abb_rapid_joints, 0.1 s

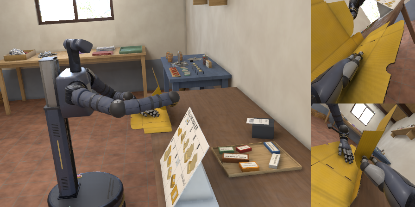R joints 81 42 -78 63 136 -74 -77, 606 -175 856, 0 34 -94, -1 94 34, 41, tips 59 93 70, 27 143 97, 4 156 100, -17 146 96, -40 123 85. L joints 34 40 -58 125 24 -55 33, 468 28 736, 26 -22 -94, -71 62 -33, 30, tips 55 -104 74, 27 -143 97, 4 -153 102, -18 -145 98, -40 -123 85. Torso joints 531. Base. Camera 457 -2010 1517, 4 95 -31, 100 -6 -6
T_ROB_R: MoveAbsJ [80.8,41.9,-77.8,63.5,136.0,-74.3,-76.7], vmax, fine, tool0;
T_ROB_R: g_MoveTo 41.2;
T_ROB_R: Set_thumb [58.9,93.3,69.9];
T_ROB_R: Set_index [26.6,143.5,96.8];
T_ROB_R: Set_middle [4.3,155.5,99.8];
T_ROB_R: Set_ring [-17.4,146.4,96.1];
T_ROB_R: Set_little [-39.8,123.1,84.9];
T_ROB_L: MoveAbsJ [34.5,39.5,-57.6,125.3,23.7,-54.8,32.5], vmax, fine, tool0;
T_ROB_L: g_MoveTo 29.6;
T_ROB_L: Set_thumb [55.4,-103.8,74.2];
T_ROB_L: Set_index [26.6,-143.4,96.9];
T_ROB_L: Set_middle [4.4,-153.3,102.1];
T_ROB_L: Set_ring [-17.6,-144.9,98.0];
T_ROB_L: Set_little [-39.6,-123.4,85.0];
Set_torso [530.7];
Set_base [0.0,0.0,0.0];

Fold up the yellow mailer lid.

T_ROB_R: MoveAbsJ [80.8,41.8,-77.9,63.5,135.9,-74.3,-76.7], vmax, fine, tool0;
T_ROB_R: g_MoveTo 41.4;
T_ROB_R: Set_thumb [59.4,93.1,69.9];
T_ROB_R: Set_index [26.8,144.2,96.0];
T_ROB_R: Set_middle [3.9,155.3,100.1];
T_ROB_R: Set_ring [-17.5,147.0,94.8];
T_ROB_R: Set_little [-40.2,123.0,84.6];
T_ROB_L: MoveAbsJ [33.0,37.8,-57.2,126.3,19.8,-57.9,35.1], vmax, fine, tool0;
T_ROB_L: g_MoveTo 13.1;
T_ROB_L: Set_thumb [55.8,-103.8,74.3];
T_ROB_L: Set_index [26.5,-141.4,99.1];
T_ROB_L: Set_middle [5.4,-139.2,115.8];
T_ROB_L: Set_ring [-17.6,-143.9,99.0];
T_ROB_L: Set_little [-39.7,-123.5,84.6];
Set_base [-0.2,0.0,0.0];
